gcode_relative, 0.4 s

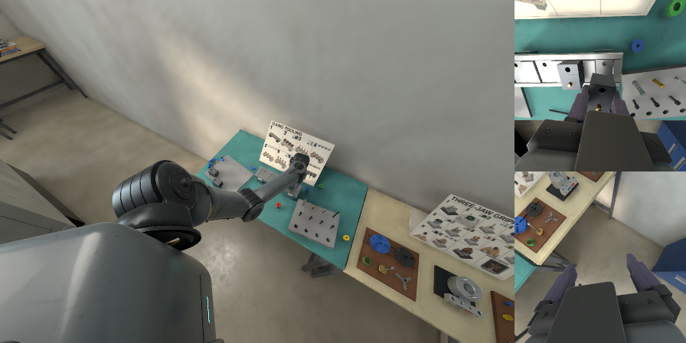R 531 -295 1162, 61 -12 -79, -4 -99 11, 94. L 496 504 1006, -1 0 -100, 54 -84 -1, 40. Base. Head 76 56. Camera 177 69 1857, 14 55 -83, 97 -24 0

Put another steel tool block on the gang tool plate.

T2 G91 G1 X17.9 Y7.2 Z-19.1 A-0.3 B-0.2 C10.8 S29.8
